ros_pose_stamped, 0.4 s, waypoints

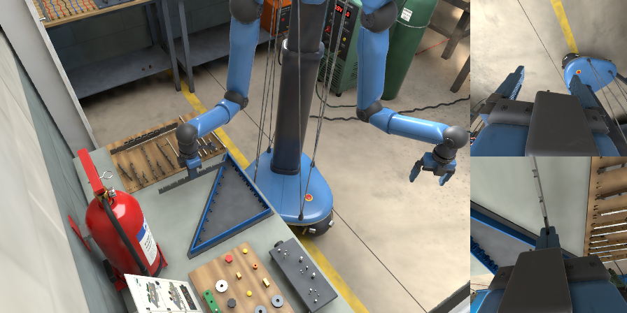R 435 -370 83, 1 -2 -100, -77 -64 0, 5. L 344 503 112, 0 0 -100, 0 -100 0, 94. Base. Camera 1222 -51 1154, -64 -12 -76, -17 99 -2
right_pose: {position: {x: 0.4349, y: -0.3698, z: 0.0830}, orientation: {x: 0.905, y: -0.424, z: 0.007, w: 0.005}}
right_gripper: {position: 0.0048}
left_pose: {position: {x: 0.3436, y: 0.5027, z: 0.1115}, orientation: {x: -1.000, y: 0.000, z: 0.000, w: 0.000}}
left_gripper: {position: 0.0940}
base: {forward: 0.0000, left: 0.0000, turn_left: 0.000}

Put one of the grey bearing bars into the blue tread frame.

right_pose: {position: {x: 0.5244, y: -0.2580, z: 0.0852}, orientation: {x: 0.906, y: -0.424, z: 0.008, w: 0.002}}
right_gripper: {position: 0.0003}
left_pose: {position: {x: 0.3435, y: 0.5030, z: 0.1117}, orientation: {x: -1.000, y: 0.000, z: 0.000, w: 0.000}}
base: {forward: 0.0000, left: 0.0000, turn_left: 0.001}
